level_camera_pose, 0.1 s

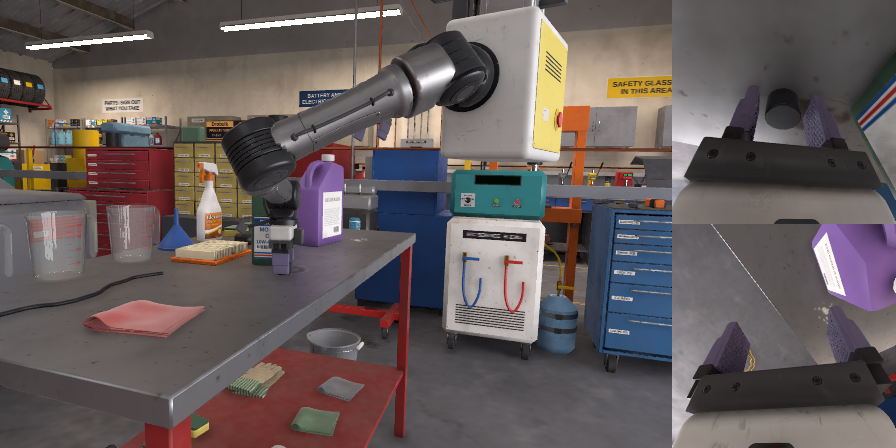R 107 -110 1508, -25 94 -23, -69 0 72, 90. L -124 236 1107, 0 100 0, 7 0 100, 52. Base. Camera 1135, 0 12 99, 100 -2 0
R527472627475594477431500572090 L469559527500600500507500600052 B500500500

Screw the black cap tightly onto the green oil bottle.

L469559527500600500507500600048
